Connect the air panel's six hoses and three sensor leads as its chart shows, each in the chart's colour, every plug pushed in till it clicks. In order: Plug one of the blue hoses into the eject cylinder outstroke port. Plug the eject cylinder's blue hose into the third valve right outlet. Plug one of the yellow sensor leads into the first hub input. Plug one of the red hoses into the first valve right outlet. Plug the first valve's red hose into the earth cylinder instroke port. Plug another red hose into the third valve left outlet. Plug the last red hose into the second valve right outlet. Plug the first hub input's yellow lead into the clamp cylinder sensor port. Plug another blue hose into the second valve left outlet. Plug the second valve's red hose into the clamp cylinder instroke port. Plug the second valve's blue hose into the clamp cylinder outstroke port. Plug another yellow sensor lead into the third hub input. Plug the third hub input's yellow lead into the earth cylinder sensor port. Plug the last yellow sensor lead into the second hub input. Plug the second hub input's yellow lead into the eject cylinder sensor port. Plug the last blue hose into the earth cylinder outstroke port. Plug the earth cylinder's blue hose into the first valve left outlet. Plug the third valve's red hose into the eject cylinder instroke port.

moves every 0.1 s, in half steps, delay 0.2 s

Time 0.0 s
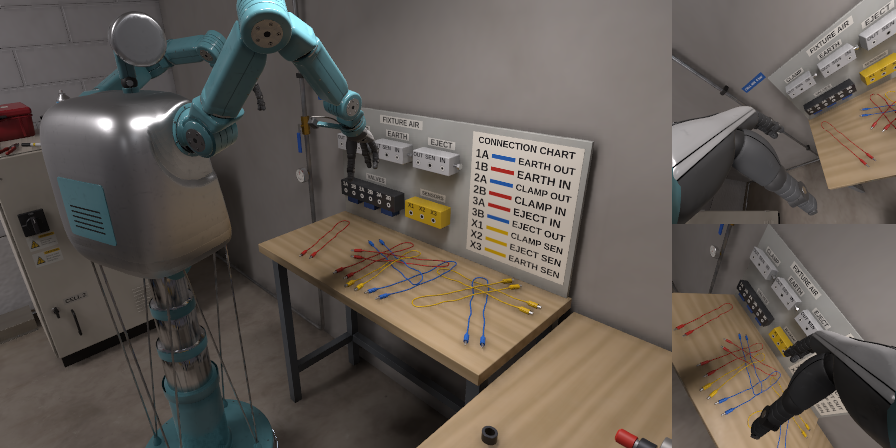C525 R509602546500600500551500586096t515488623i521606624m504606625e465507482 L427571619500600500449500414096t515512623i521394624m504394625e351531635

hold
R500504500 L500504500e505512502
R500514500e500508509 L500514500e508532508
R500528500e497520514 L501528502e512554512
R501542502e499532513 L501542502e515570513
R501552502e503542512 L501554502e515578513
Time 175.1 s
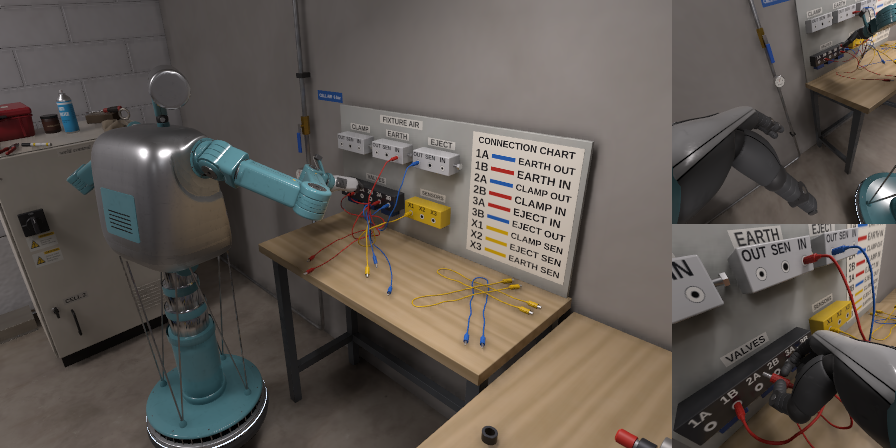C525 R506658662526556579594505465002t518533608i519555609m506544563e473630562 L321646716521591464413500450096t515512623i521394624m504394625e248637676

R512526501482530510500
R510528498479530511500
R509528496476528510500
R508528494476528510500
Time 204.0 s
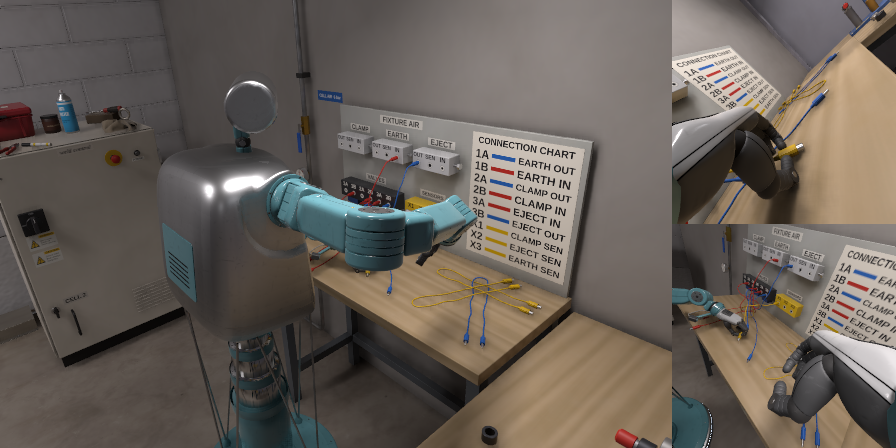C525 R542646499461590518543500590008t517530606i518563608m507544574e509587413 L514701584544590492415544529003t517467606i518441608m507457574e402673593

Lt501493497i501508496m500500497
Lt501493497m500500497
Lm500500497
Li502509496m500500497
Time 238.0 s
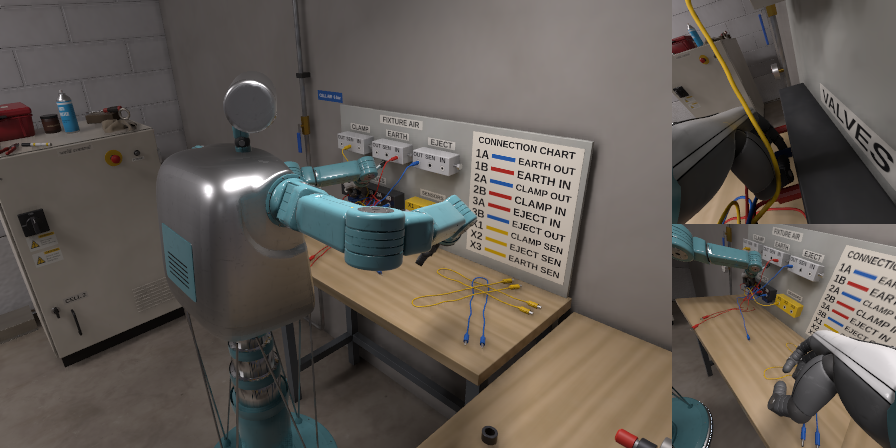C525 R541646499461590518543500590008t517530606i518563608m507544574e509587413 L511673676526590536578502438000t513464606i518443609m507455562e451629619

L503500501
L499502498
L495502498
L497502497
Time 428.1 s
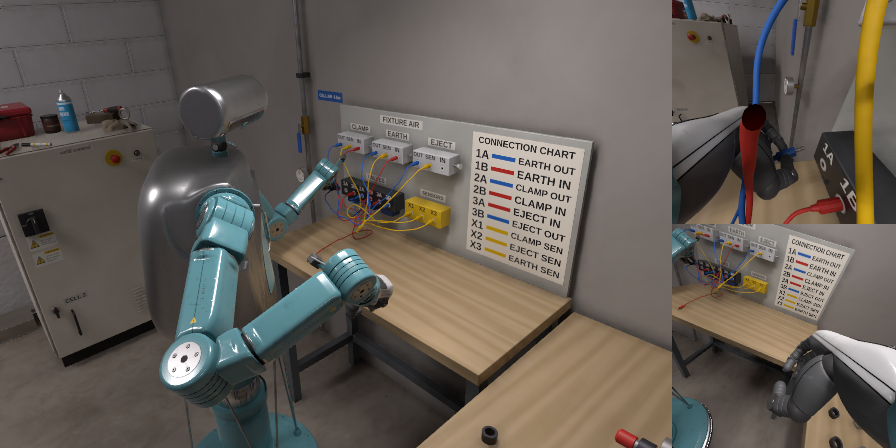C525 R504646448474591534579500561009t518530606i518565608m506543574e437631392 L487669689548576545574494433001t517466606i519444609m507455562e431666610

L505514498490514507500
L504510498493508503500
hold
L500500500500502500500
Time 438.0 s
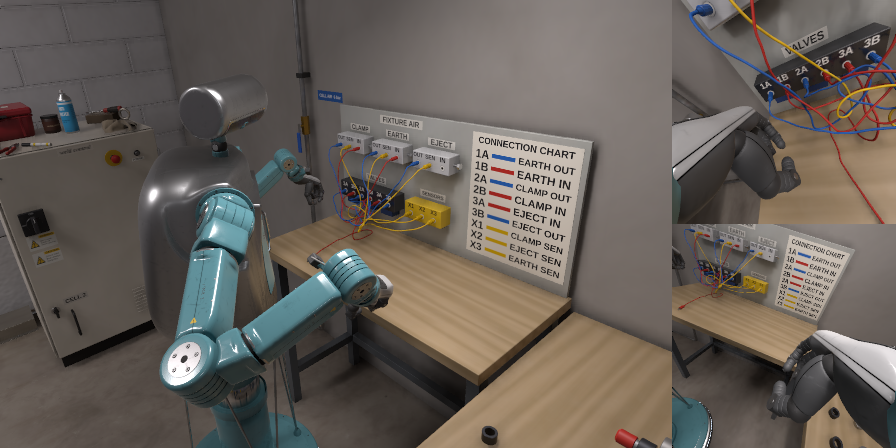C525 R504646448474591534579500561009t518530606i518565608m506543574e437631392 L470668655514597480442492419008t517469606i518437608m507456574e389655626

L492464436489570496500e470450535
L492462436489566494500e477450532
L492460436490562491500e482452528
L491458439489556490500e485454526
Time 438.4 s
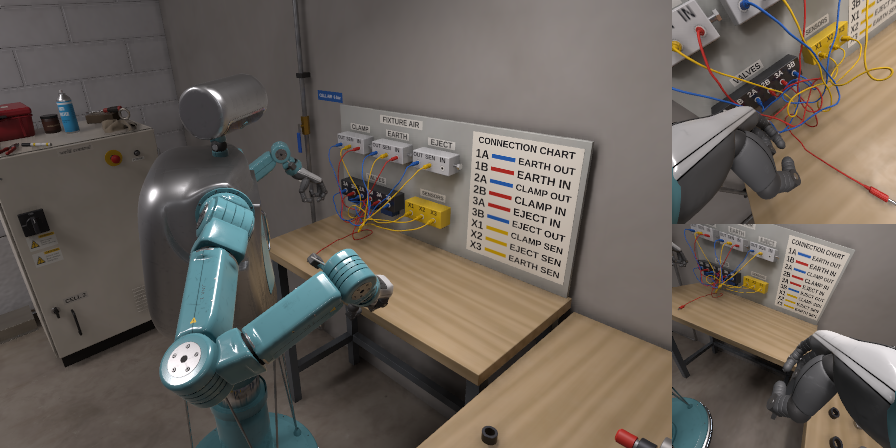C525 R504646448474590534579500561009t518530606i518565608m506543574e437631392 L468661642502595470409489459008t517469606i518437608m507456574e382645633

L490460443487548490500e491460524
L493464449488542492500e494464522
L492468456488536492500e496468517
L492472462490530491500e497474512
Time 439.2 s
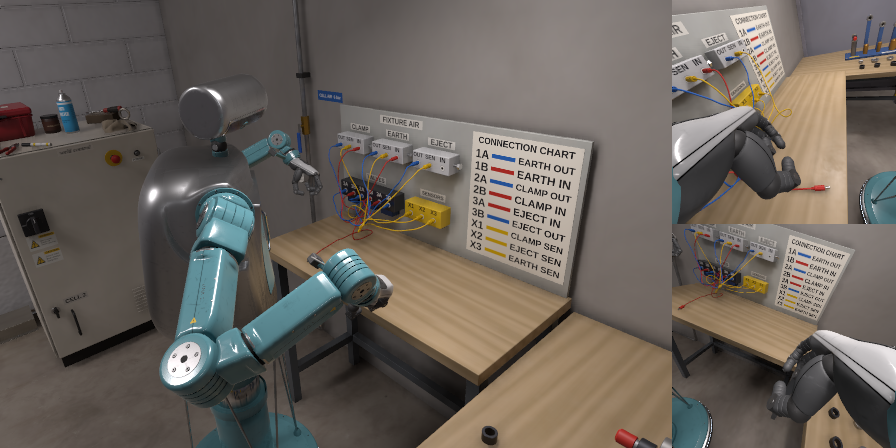C525 R504646448474591534579500561009t518530606i518565608m506543574e437631392 L465647621492591459402499518008t517469606i518437608m507456574e380631640

hold
hold
hold
B501504507
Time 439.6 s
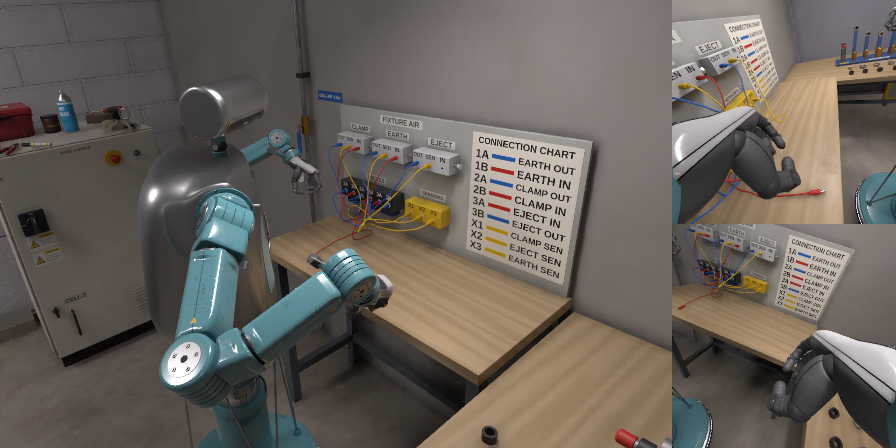C525 R504646448474591534579500561009t518530606i518565608m506543574e437631392 L464646620491591458402500521008t517469606i518437608m507456574e380631640

B501513520
B501523536
B501532549
B501539560
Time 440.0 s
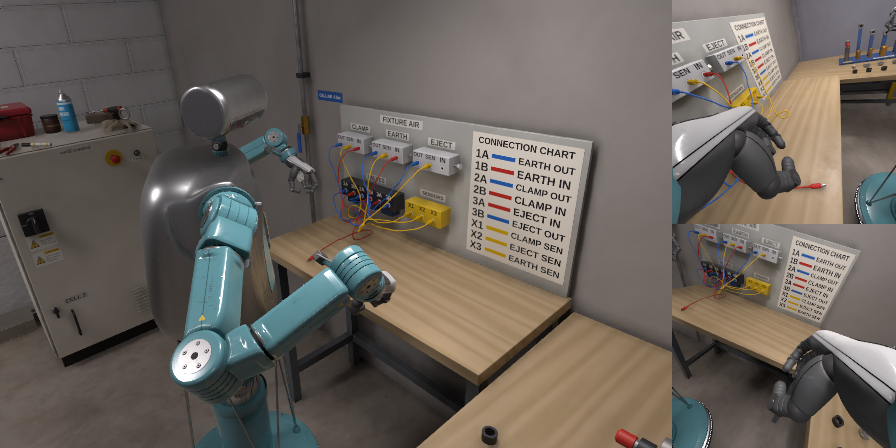C525 R507646458472590533576500565009t518530606i518565608m506543574e443631399 L458646628494591458401500515008t517469606i518437608m507456574e372631644

B501544567
B501546570
B501546570
B501543566
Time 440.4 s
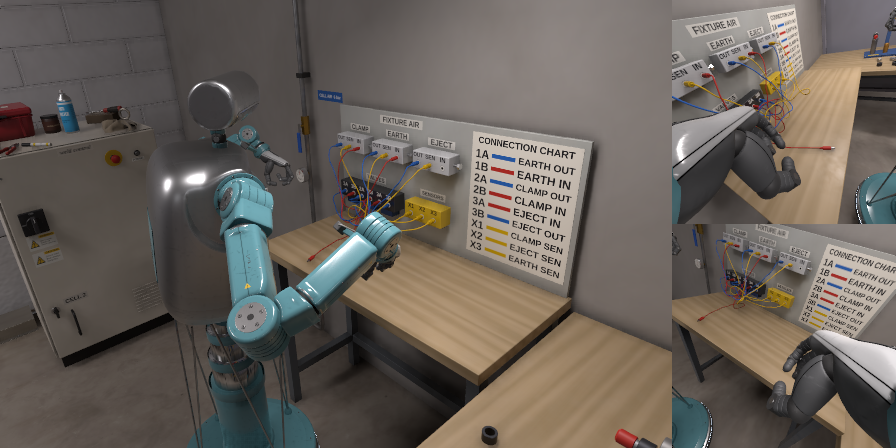C525 R512646497467590526562500579009t518530606i518565608m506543574e461631426 L431646653502591458400500495008t517469606i518437608m507456574e344631652

B500538559
B500531549
B501523536
B501513521
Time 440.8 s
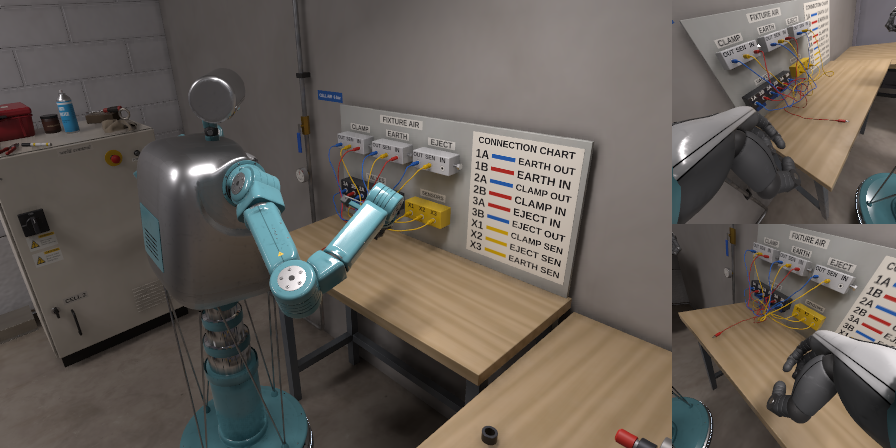C525 R510646532462591520546500589009t518530606i518565608m506543574e473631453 L401646672510590459403500477008t517469606i518437608m507456574e316631654

hold
hold
hold
hold
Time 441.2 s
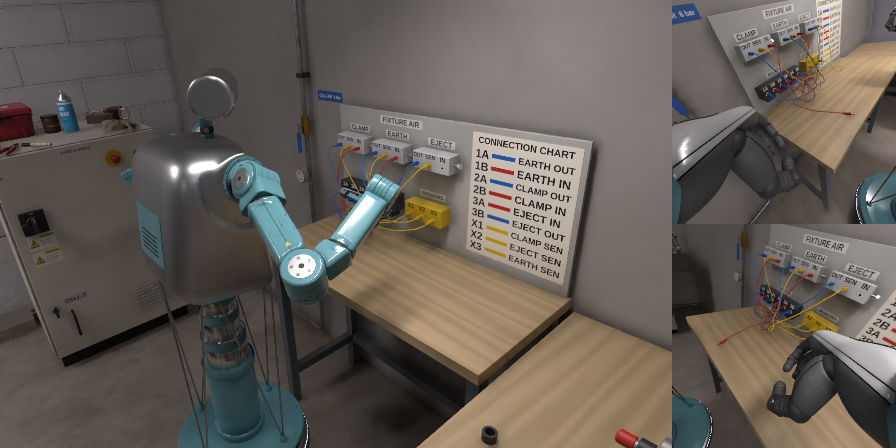C525 R509646539462591518543500590009t518530606i518565608m506543574e474631459 L395646674511591459403500474008t517469606i518437608m507456574e311631654

hold
hold
hold
hold
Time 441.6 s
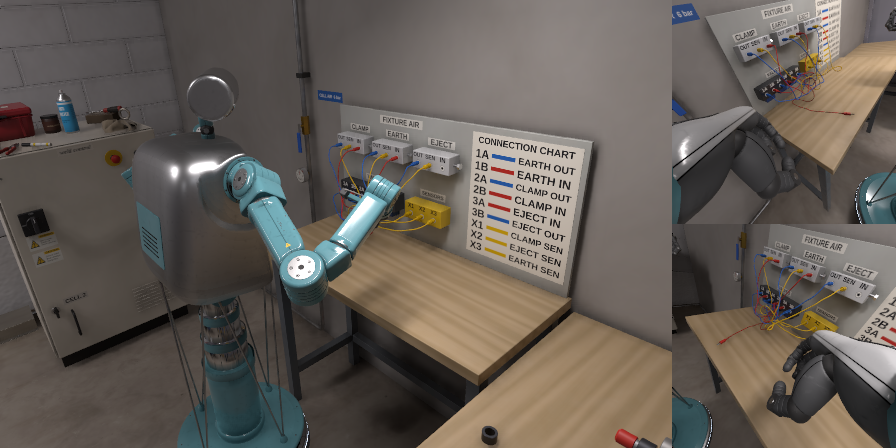C525 R509646539462591519543500590009t518530606i518565608m506543574e474631459 L396646674511591459403500474008t517469606i518437608m507456574e311631654

R499502503
R500506504503498501500
R500510509503496503500e503512507
R497514514506496504500e503520512
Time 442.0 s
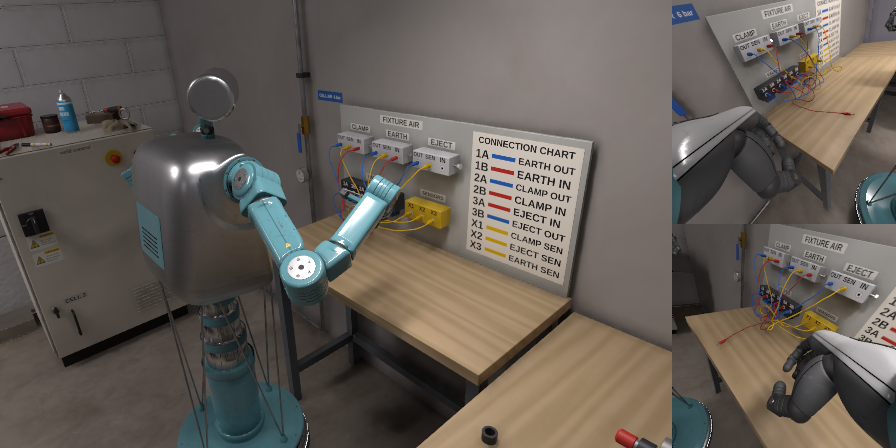C525 R509647539462590519543499590009t518530606i518565608m506543574e474631459 L395646674511591459403500474008t517469606i518437608m507456574e311631654

R495516519507494506500e502526514
R493520525510494507500e504526518
R494524531512492508500e506530524
R491528539512488508500e510534528
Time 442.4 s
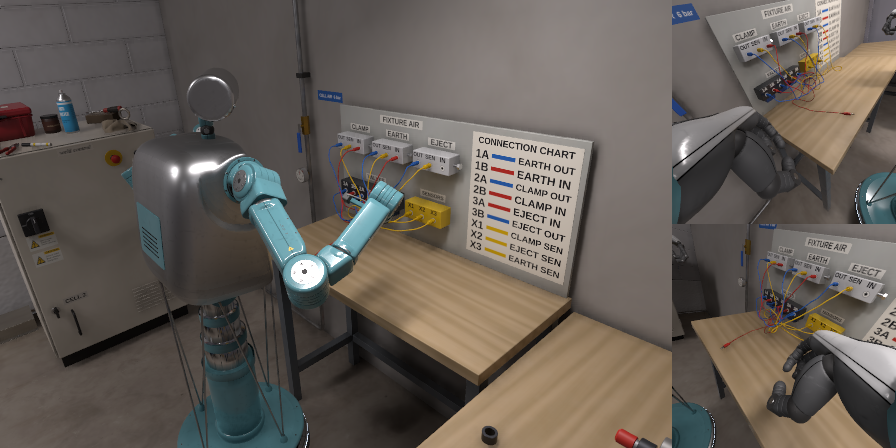C525 R508650543457588522539496592009t518530606i518565608m506543574e475636462 L395646674511591459403500474008t517469606i518437608m507456574e311631654

R487530549515486509500e513536534
R483530556515484509500e515538539
R478530564515482509500e516540546
R472530571517478508500e519540553
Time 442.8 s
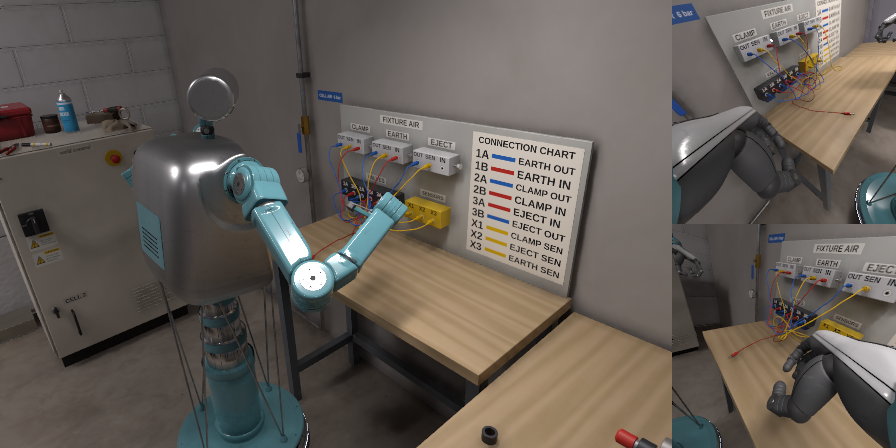C525 R505656553449582526530489595009t518530606i518565608m506543574e478643469 L395646674511591459403500474008t517469606i518437608m507456574e311631654

R466528578516474506500
R459524586515472504500
R452522591517470504500e528530569
R446520591516468502500e529524572
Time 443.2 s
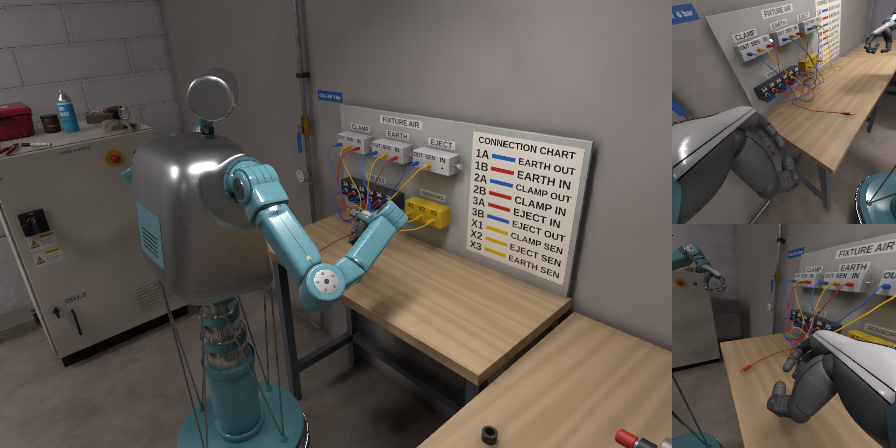C525 R498661569440577524513480597009t518530606i518565608m506543574e483651481 L395646674511591459403500474008t517469606i518437608m507456574e311631654

R441516589514466498500e531518576
R436514587512464497500e534510579
R429512583510462493500e536504582
R428514575509460490500e536496582
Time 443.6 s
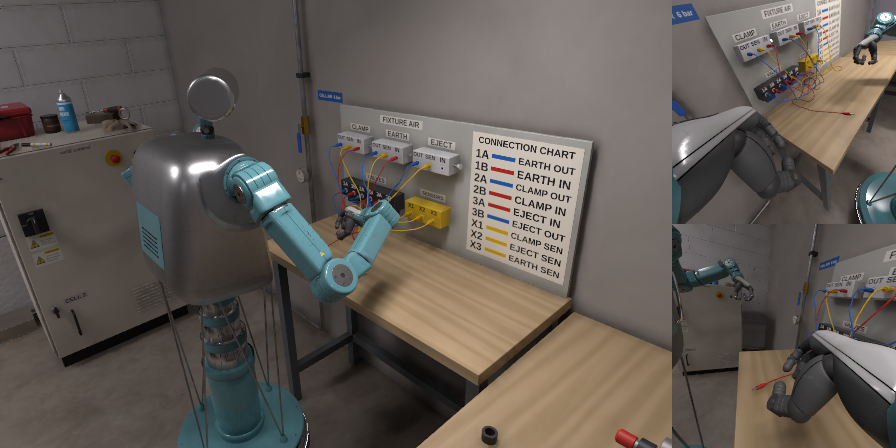C525 R485665588435575515488471595009t518530606i518565608m506543574e490655497 L395646674511591459403500474008t517469606i518437608m507456574e311631654

R429514568508460488500e533488581
R432516558504460485500e533480580
R434520549504462483500e531476576
R443524538502464480500e529472570
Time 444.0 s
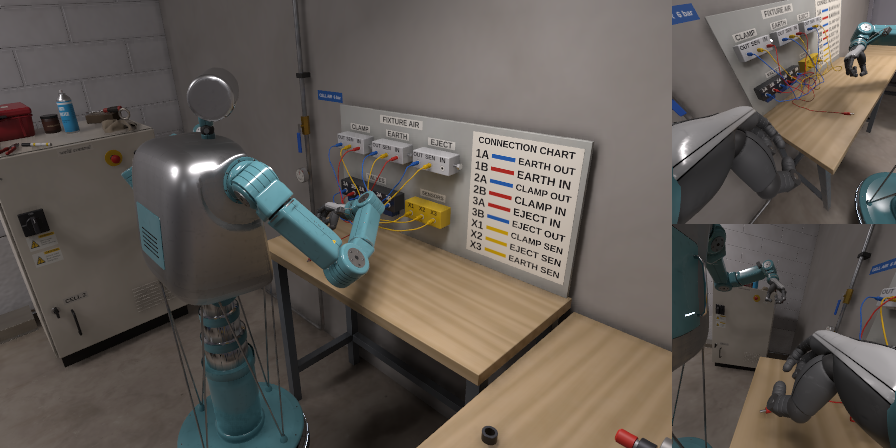C525 R470669602440580500459469585009t518530606i518565608m506543574e497653515 L395646674511591459403500474008t517469606i518437608m507456574e311631654

R451528528501466478500e526468565
R460528519499468478500e522464560
R469530514497470479500e520462557
R480530509497472477500e518462551
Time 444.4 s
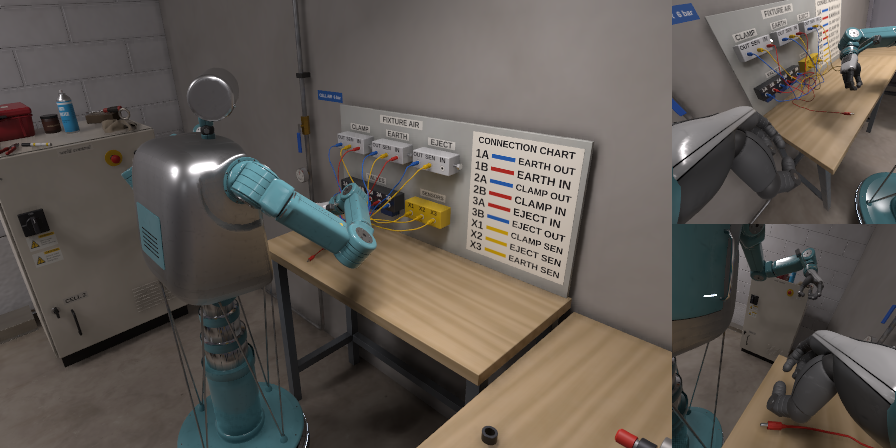C525 R460675608454588486434477571009t518530606i518565608m506543574e503646529 L395646674511591459403500474008t517469606i518437608m507456574e311631654

R487530506497476477500e515464544
R495526502497480479500e512466536
R500522500498482481500e509468531
R504520500498484486500e507474525
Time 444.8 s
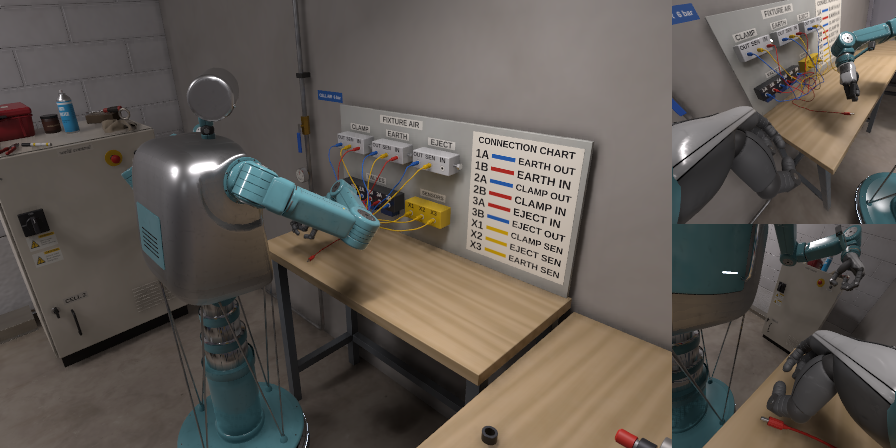C525 R458681609472593477419490558009t518530606i518565608m506543574e506639539 L395646674511591459403500474008t517469606i518437608m507456574e311631654

R506516499497488488500e505478522
R505512498498492490500e504484514
R504506498499496494500e503490507
hold
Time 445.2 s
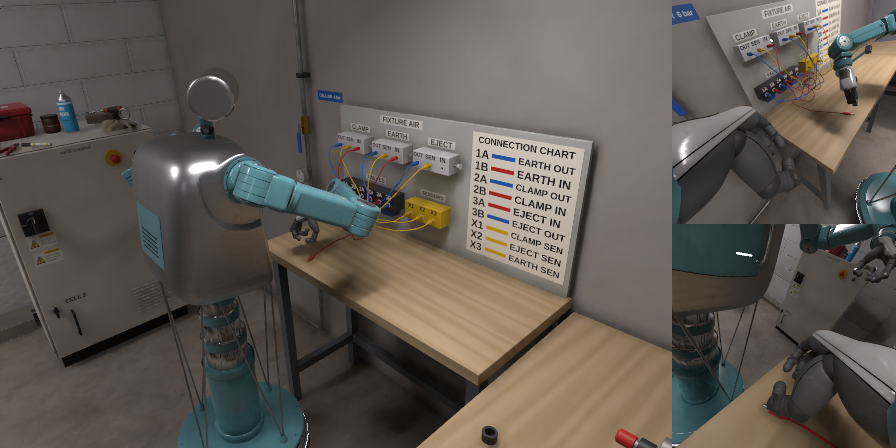C525 R459685609483595473414499551009t518530606i518565608m506543574e507634543 L395646674511591459403500474008t517469606i518437608m507456574e311631654

hold
R501502502t500499500
R504508505t500498500i500501500
R509516511500498500500
R516524521
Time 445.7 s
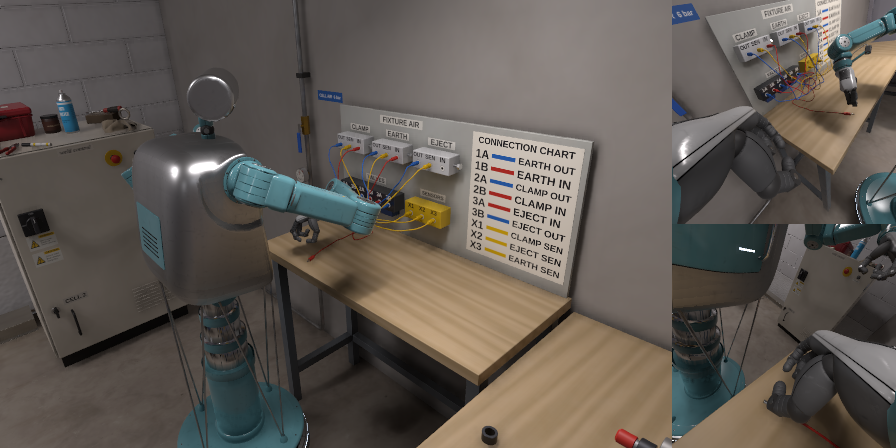C525 R460685609484595473414500550010t518529606i518565608m506543574e507634544 L395646674511591459403500474008t517469606i518437608m507456574e311631654

R522532530
R525536533
R525536533501500497500
R520530526
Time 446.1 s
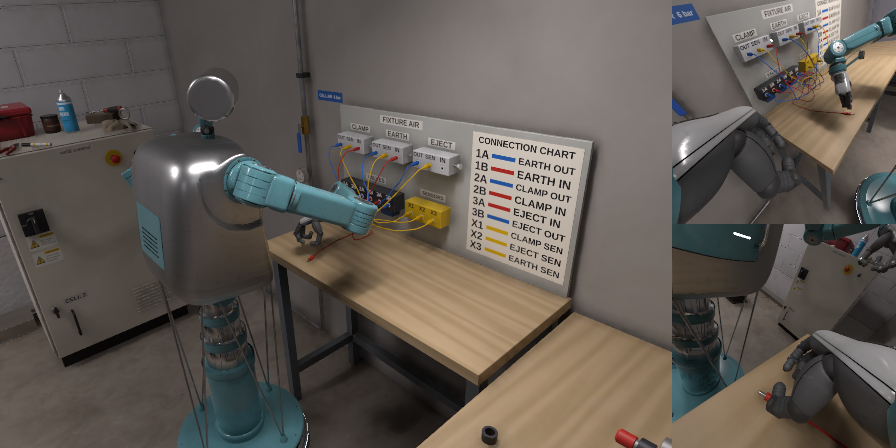C525 R463691614484595473413500550011t518528606i518566608m506543574e504636549 L395646674511591459403500474008t517469606i518437608m507456574e311631654

R514520518
R506510508
hold
hold
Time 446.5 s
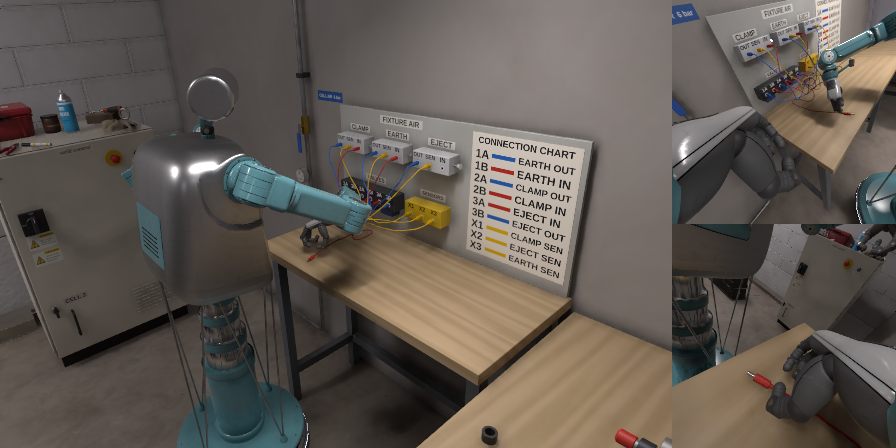C525 R467696618485595473413500549011t518528606i518566608m506544574e501637553 L395646674511591459403500474008t517469606i518437608m507456574e311631654

hold
R498504495
R495508489
R491512480
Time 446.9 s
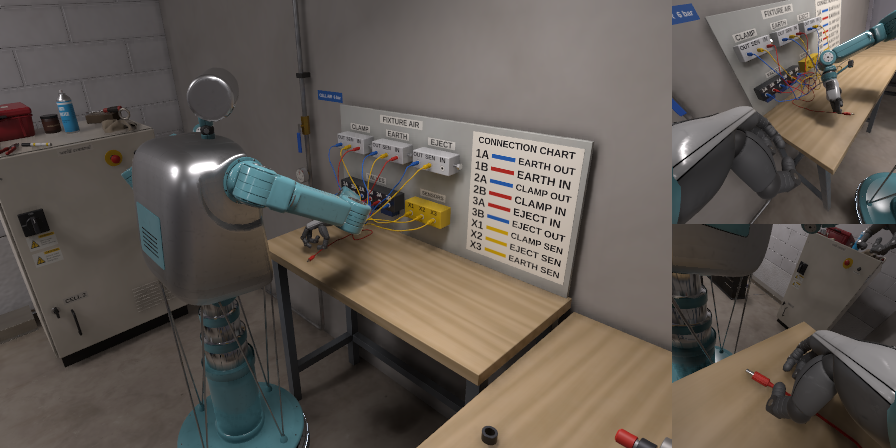C525 R467697618485595473413500549011t518528606i518566608m506544574e501637553 L395646674511591459403500474008t517469606i518437608m507456574e311631654

R488516477498502501500
R491520480
R493522488
R498522495
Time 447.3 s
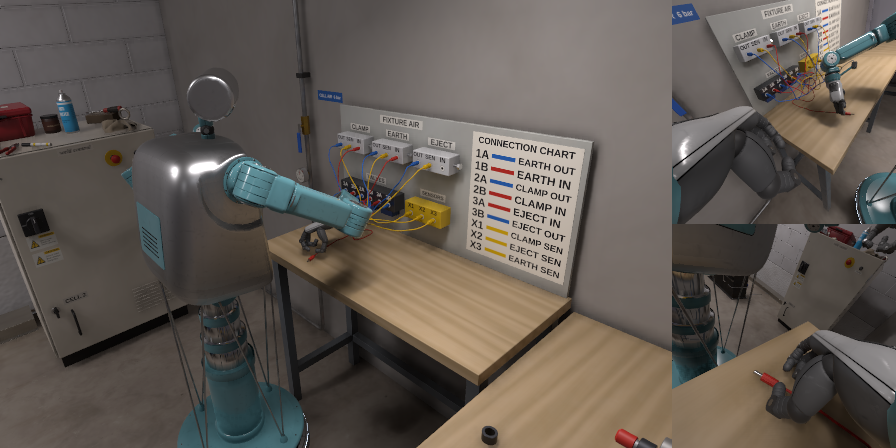C525 R465699614485595473414500550011t518528606i518566608m506544574e501639549 L395646674511591459403500474008t517469606i518437608m507456574e311631654

R499522498
R500518500
R500512500
R500506500
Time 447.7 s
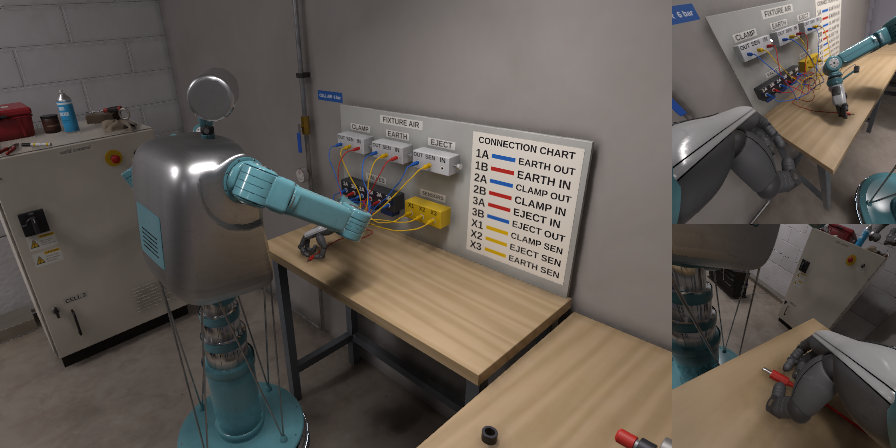C525 R465704613485595473414500550011t518528606i518566608m506544574e500641549 L395646674511591459403500474008t517469606i518437608m507456574e311631654

Ri499500500
hold
Ri499501500
Rt499500500
Rt500505500i501496500
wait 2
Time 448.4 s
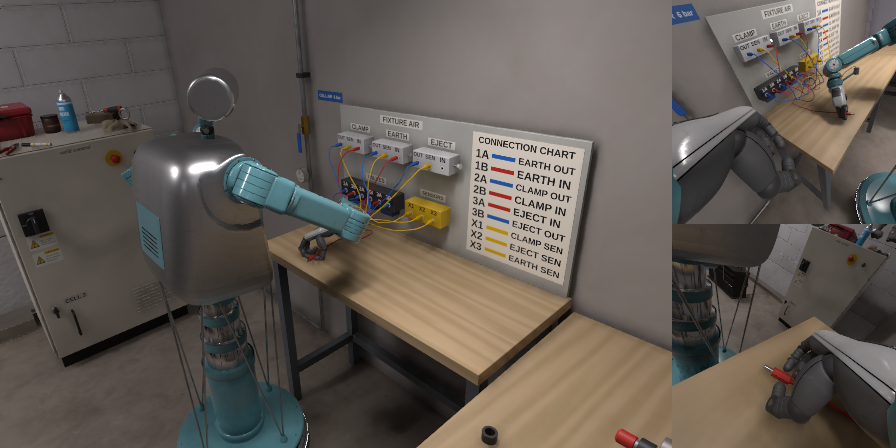C525 R465705613485595473414500550011t518528606i517565607m506544574e500641549 L395646674511591459403500474008t517469606i518437608m507456574e311631654

Ri500496500
Ri500496501
Rt499502501i500496501
Rt499503501i500496501
